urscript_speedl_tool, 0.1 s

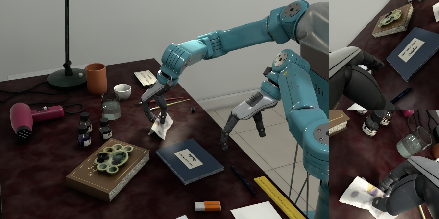R -20 663 1086, 23 97 -11, -88 25 41, 8, tips 15 35 124, 21 57 126, 4 58 125. L 207 593 878, 0 100 0, 93 0 37, 96, tips 15 12 123, 21 -106 124, 4 -106 125. Camera 698, 0 50 87, 100 0 0

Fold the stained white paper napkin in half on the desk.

speedl(in_tool([0.000, 0.000, 0.000, 0.00, 0.00, 0.00]), a=5) # right
rq_move(247) # right
set_thumb([0.001, 0.024, -0.010]) # right
set_index([0.000, -0.033, -0.009]) # right
set_middle([0.000, -0.017, 0.001]) # right
speedl(in_tool([0.000, 0.000, 0.000, 0.00, 0.00, 0.00]), a=5) # left
rq_move(0) # left
set_thumb([0.000, 0.000, 0.000]) # left
set_index([0.000, 0.000, 0.000]) # left
set_middle([0.000, 0.000, 0.000]) # left
